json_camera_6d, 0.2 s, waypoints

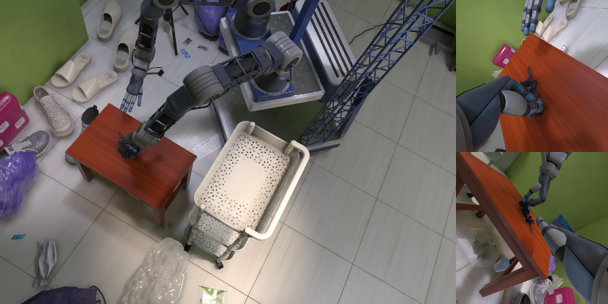R -405 -220 1649, -23 62 75, -24 71 -66, 25, tips 46 87 62, 22 121 81, 3 129 86, -15 122 82. L -370 -24 1556, 3 49 87, 89 38 -24, 0, tips 11 -33 105, 17 -36 103, 6 -41 107, -11 -38 102. Camera 1842, 16 -40 -90
{"right": {"position": [-0.405, -0.220, 1.649], "rotation": [0.941, 0.337, 0.015, -0.243, 0.707, -0.664], "gripper": 0.025, "thumb": [0.046, 0.087, 0.062], "index": [0.022, 0.121, 0.081], "middle": [0.003, 0.129, 0.086], "ring": [-0.015, 0.122, 0.082]}, "left": {"position": [-0.370, -0.024, 1.556], "rotation": [0.449, -0.784, 0.429, 0.893, 0.378, -0.245], "gripper": 0.000, "thumb": [0.011, -0.033, 0.105], "index": [0.017, -0.036, 0.103], "middle": [0.006, -0.041, 0.107], "ring": [-0.011, -0.038, 0.102]}}

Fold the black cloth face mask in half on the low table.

{"right": {"position": [-0.405, -0.221, 1.649], "rotation": [0.941, 0.337, 0.015, -0.243, 0.707, -0.664], "gripper": 0.025, "thumb": [0.046, 0.087, 0.062], "index": [0.022, 0.121, 0.081], "middle": [0.003, 0.129, 0.086], "ring": [-0.015, 0.122, 0.081]}, "left": {"position": [-0.362, -0.015, 1.562], "rotation": [0.449, -0.784, 0.429, 0.893, 0.378, -0.245], "gripper": 0.000, "thumb": [0.015, -0.056, 0.095], "index": [0.016, -0.027, 0.099], "middle": [0.004, -0.032, 0.102], "ring": [-0.011, -0.038, 0.102]}}
